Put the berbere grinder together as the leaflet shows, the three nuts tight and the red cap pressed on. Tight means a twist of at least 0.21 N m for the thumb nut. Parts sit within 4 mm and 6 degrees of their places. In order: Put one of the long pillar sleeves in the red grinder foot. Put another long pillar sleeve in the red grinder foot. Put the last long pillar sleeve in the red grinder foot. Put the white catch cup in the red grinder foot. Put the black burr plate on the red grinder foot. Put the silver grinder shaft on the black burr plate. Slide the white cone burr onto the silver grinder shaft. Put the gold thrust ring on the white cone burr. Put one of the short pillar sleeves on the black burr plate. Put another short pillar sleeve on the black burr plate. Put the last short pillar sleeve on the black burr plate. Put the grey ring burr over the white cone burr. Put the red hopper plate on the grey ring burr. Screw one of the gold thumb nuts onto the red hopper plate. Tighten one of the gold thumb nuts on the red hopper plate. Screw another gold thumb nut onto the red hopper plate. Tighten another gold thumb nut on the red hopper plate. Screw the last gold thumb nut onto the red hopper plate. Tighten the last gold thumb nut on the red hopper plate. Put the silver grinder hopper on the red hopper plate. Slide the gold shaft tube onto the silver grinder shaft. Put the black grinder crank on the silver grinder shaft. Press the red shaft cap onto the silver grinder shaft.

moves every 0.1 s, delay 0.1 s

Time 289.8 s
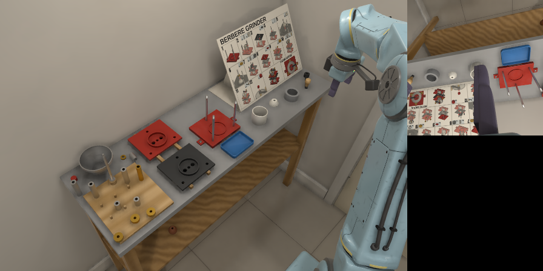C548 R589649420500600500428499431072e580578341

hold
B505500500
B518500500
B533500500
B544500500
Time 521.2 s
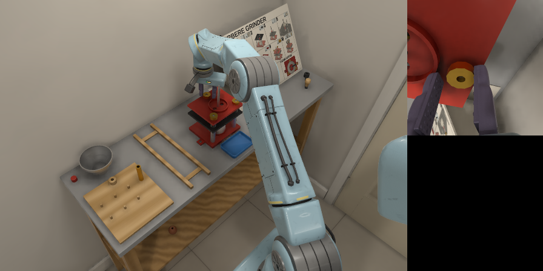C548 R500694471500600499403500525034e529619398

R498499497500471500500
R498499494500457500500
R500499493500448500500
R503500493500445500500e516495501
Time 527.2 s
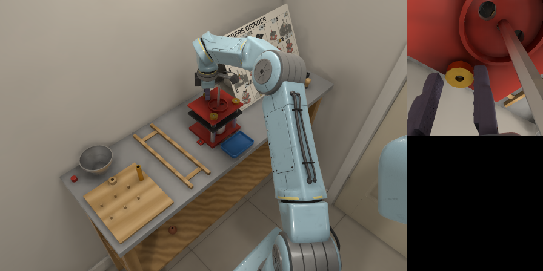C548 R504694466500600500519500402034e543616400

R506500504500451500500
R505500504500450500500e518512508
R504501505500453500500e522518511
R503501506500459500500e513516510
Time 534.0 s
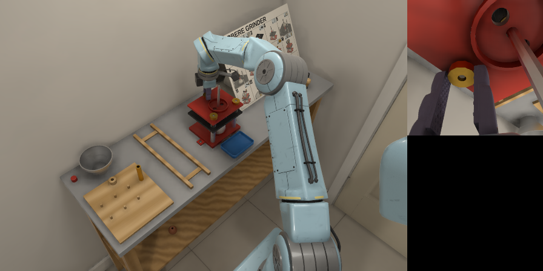C548 R503694467500600499505499400026e543617400

R494501502500552500500
R494501503500551500500
R495501504500551500500
R496501506500553500500
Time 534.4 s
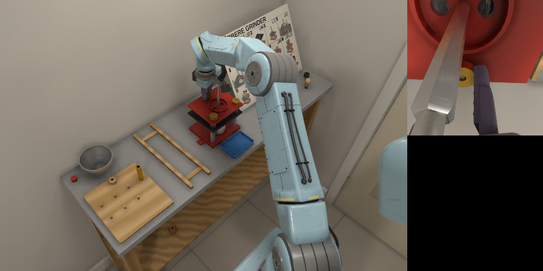C548 R501694467500600500440500420026e538616399

R497501506499553500500e488506501
R498501507499555500500e489506501
R499501507500550500500e490505501
R500501506500542500500
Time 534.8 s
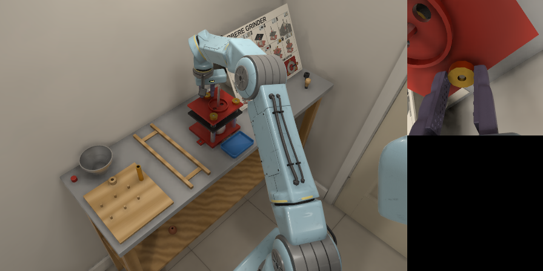C548 R500694469500600499401500489026e532617399

R501500505500531500500
R501500503500515500500
hold
hold
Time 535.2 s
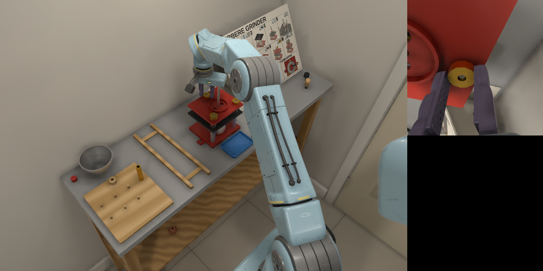C548 R500694471500600499403500526026e529619399

R501500501500499500514
R501500501500499500508
hold
hold
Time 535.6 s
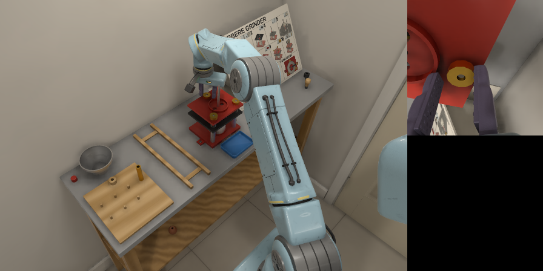C548 R500694471500600499403500526034e529619399

R501500500500498500500
R499500498500486500500
R498499497500471499500
R499499495500457499500
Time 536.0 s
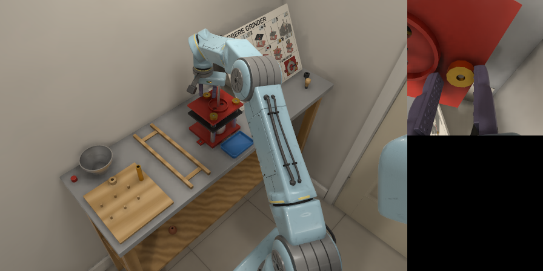C548 R499694470500600499401500511034e530618399

R500500493500448500500
R503500493500444501500
R504499493500445500500
R505499495500446500500e517497501
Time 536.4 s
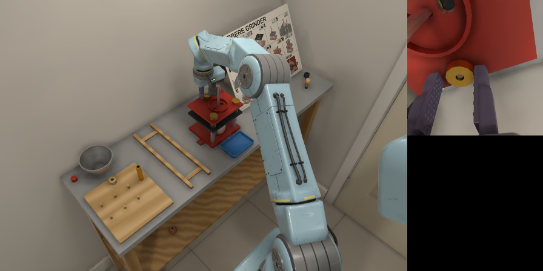C548 R500694468500600499421499438034e534617399

R506500496500446500500e518499502
R508501497500447500500e517500502
R507500498500447500500
R507500500500449500500
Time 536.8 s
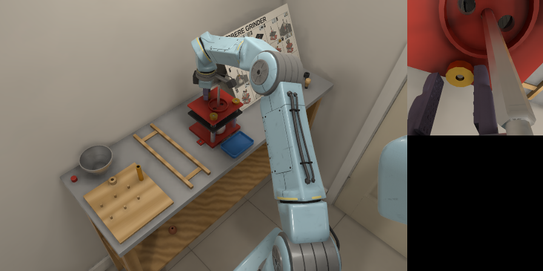C548 R503694466500600499492499400034e541616400

R507500502500451501500
R506500503500451501500
R505500504500450500500e517511508
R504500505500450500500e524519512
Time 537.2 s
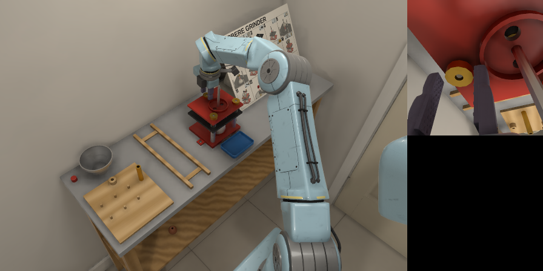C548 R506694467500600499562500422034e546617401

R504501506500456500500e518518510
R501501506500464500465e506512506
R499501503500478500500
hold
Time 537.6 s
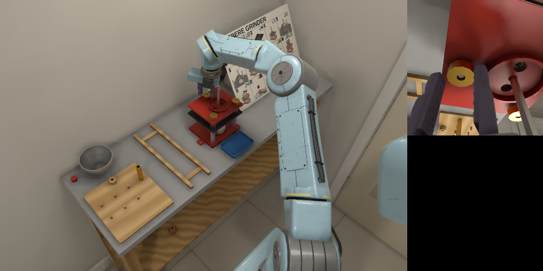C548 R506694469500600499596500472028e553624405

R500501500500499500500
hold
hold
R500501499500502500500
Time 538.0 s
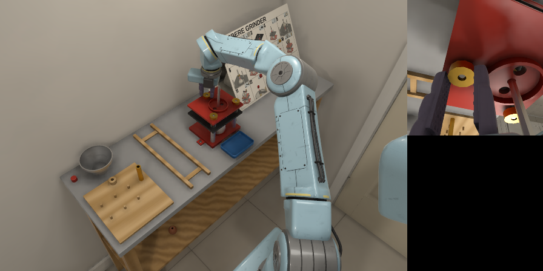C548 R506694469500600500597500475026e553624405

R499501498500514500500
R498501497500528500500
R497501496499539500500e487489494
R496501496499546500500e476482489
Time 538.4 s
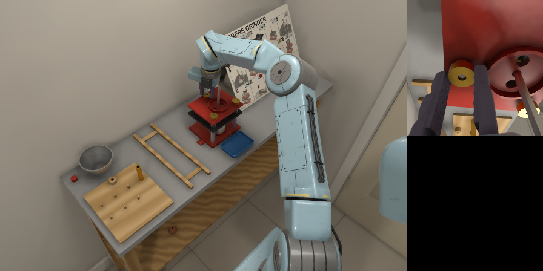C548 R506694468500600499586500449026e552623405

R495501497500549500500e477485490
R495501498500549499500
R494501499500550499500
R494501500500551499500
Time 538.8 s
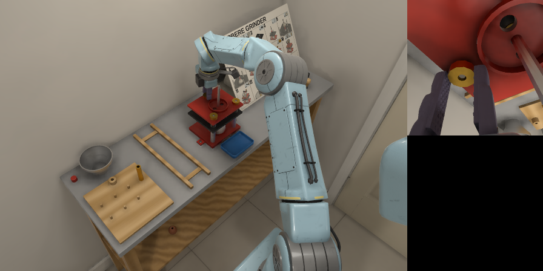C548 R504694467500600499518499402026e543617400

R494501501500551500500
R494501502500553500500
R494501504500553500500
R495501505500554500500
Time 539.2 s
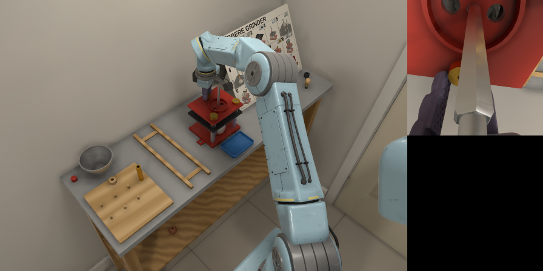C548 R502694467500600499451499413026e538616399

R496501506500555500500e488504500
R497501506500554500500e489505501
R498501507500554500500
R500501506500547500500
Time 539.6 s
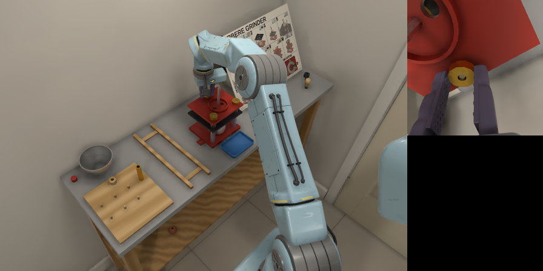C548 R500694469500600500403500477026e532617398

R501501505500539500500
R501500504500524500500
R501500502500510500500
hold
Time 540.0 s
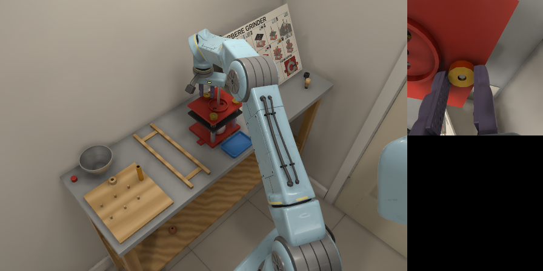C548 R500694471500600500403500525026e528618398

hold
R501500501500499500515
R501500501500499500508
hold
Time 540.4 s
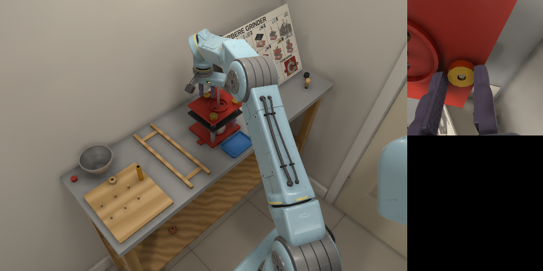C548 R500694471500600500403500525034e528618398

hold
R500500499500494500500
R499500498500481500500
R498499496500466500500
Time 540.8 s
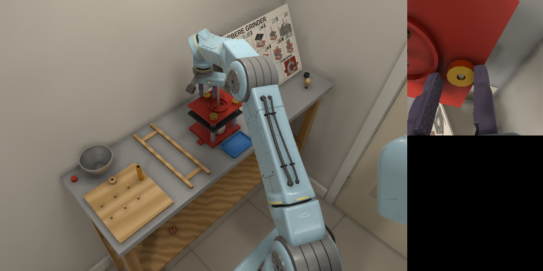C548 R500694471500600500402500518034e528618398

R499499494500453500500
R500499493500446500500
R503500493500445500500
R504500493500445500500e517496501
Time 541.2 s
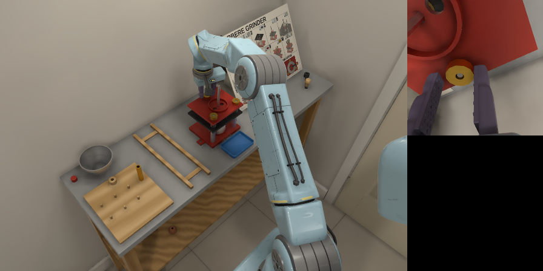C548 R500694468500600499414499449034e532617398

R506500495500445500500e518497502
R507500497500447500500e516498502
R507500498500447500500e516500502
R507500499500447500500
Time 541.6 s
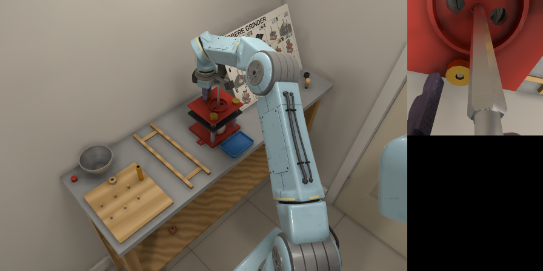C548 R502694466500600499480499402034e539615399

R507500501500450500500
R507500502500450500500
R507500503500450500500
R505500504500450500500e513508506
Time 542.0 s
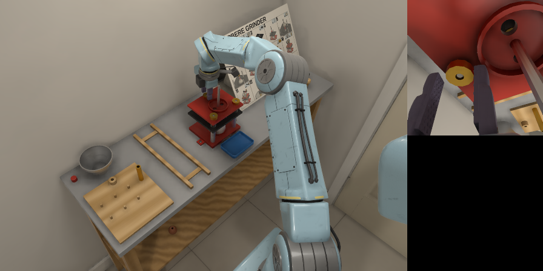C548 R505694467501600499553499415034e544617400

R503501505500453501500e516513508
R502502506500459501500e511512507
R501501505500469500465e504509505
R499500502500484500500
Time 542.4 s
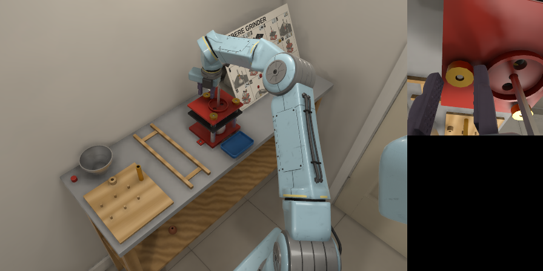C548 R506694469500600500596500471034e550622404

hold
R500500500500500500500
hold
hold
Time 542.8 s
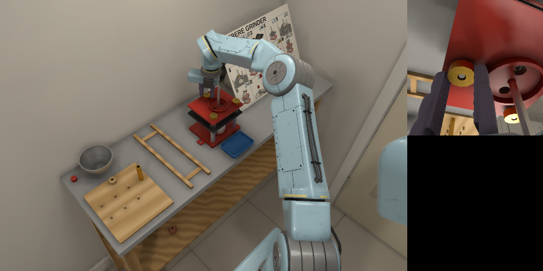C548 R506694469500600499597500475026e550622404

R500500500500505500500
R499500498500518500500
R498500497500531500500
R497500496500541500500e482486492
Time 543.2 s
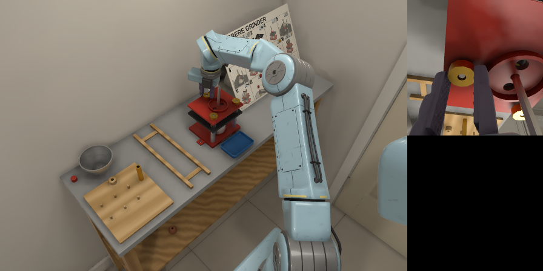C548 R506694468500600499591500458026e550621403

R496500497500548500500e478486491
R495500497500549499500
R495500498500550500500
R495500499500551500500
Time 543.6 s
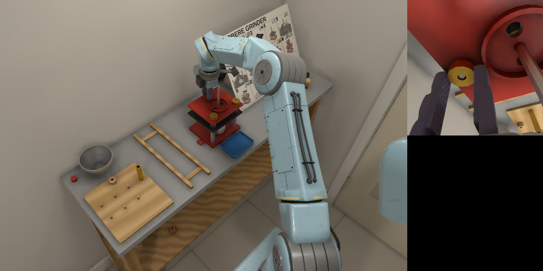C548 R504694467500600499541500409026e543617400

R494500500500552499500
R494500502500552499500
R495500503500552500500
R495500504500552500500
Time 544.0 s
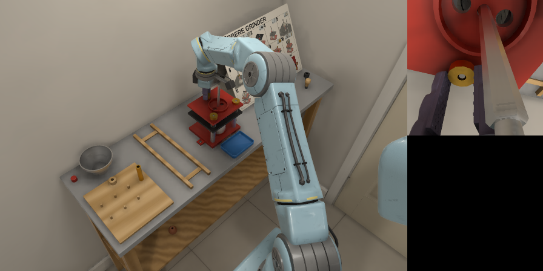C548 R502694467500600499463500407026e537615398

R496500504500552500500
R497500505500552500500
R498500506500549500500
R499500505500543500500
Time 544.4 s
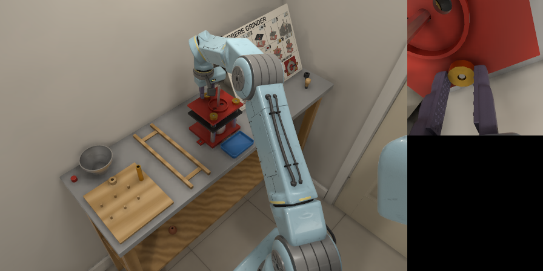C548 R500694469500600499408500461026e530616397

R500500504500532500500
R500500502500518500500
hold
hold
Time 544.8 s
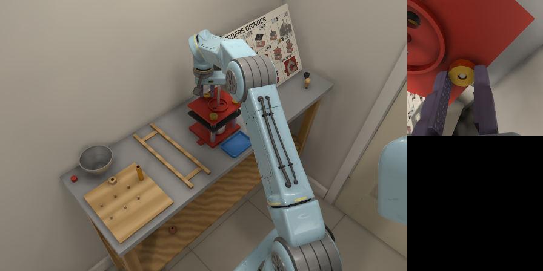C548 R500694470500600500400500499024e527617397

R500500500500501500500
R500500500500505500500
R500500501500510500500
R500500501500512500500
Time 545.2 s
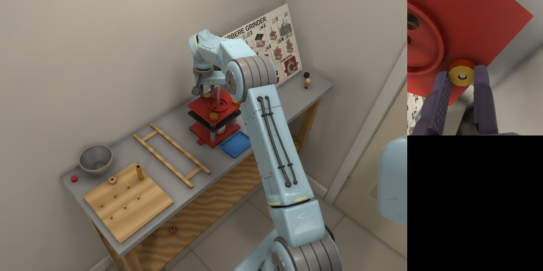C548 R500694470500600500400500504024e527617397

R500500501500512500500
hold
R500500500500503500500
hold
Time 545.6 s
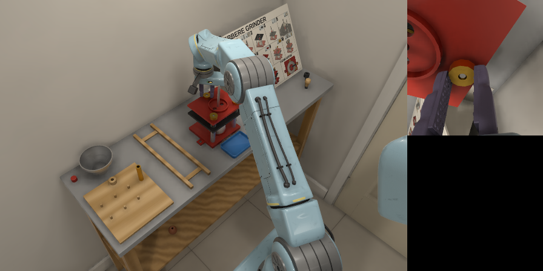C548 R500694470500600500401500515024e526618397

hold
R500500500500501500514
R500500500500501500510
hold
hold
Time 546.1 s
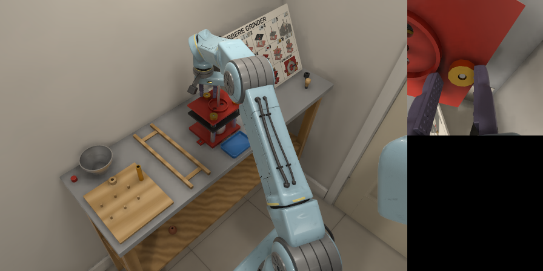C548 R500694470500600500401500516035e526618397

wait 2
R499492500e503498500
R496483499
R490477494499501500500
R482477487497501500500
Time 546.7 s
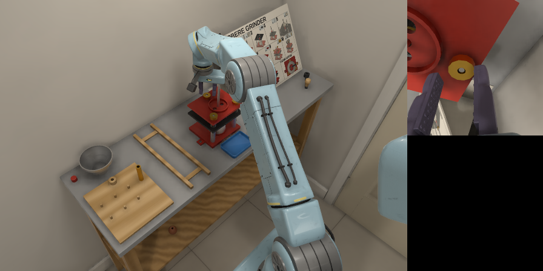C548 R499691470500600500401500517035e526617397

R471485477495501501500
R462496470494501501500
R457504466493502501500
R457508466493502501478
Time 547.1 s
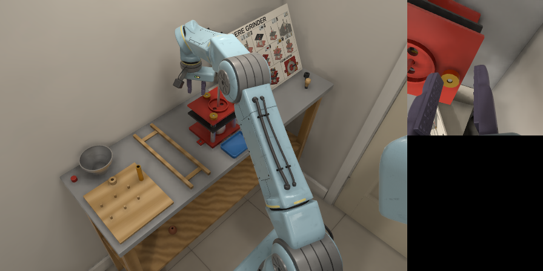C548 R487684461499600493402500518035e521613392

R459510467493502502500
R458511466493502502500
R458513466493502502500
R459513468493501502500
